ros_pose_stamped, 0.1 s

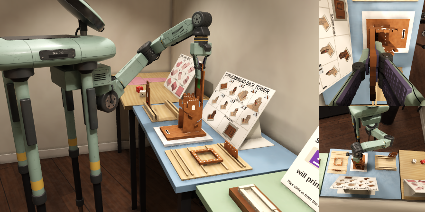R 589 -278 1160, -4 -7 -100, -92 38 1, 5. Base. Camera -288 -1116 1418, 57 75 -32, 80 -61 1
pose: {position: {x: 0.5890, y: -0.2776, z: 1.1598}, orientation: {x: 0.556, y: -0.830, z: 0.018, w: 0.038}}
gripper: {position: 0.0051}
base: {forward: 0.0000, left: 0.0000, turn_left: 0.000}

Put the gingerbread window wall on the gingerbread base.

pose: {position: {x: 0.5898, y: -0.2782, z: 1.1548}, orientation: {x: 0.556, y: -0.830, z: 0.018, w: 0.038}}
gripper: {position: 0.0004}
base: {forward: -0.0001, left: 0.0000, turn_left: 0.000}
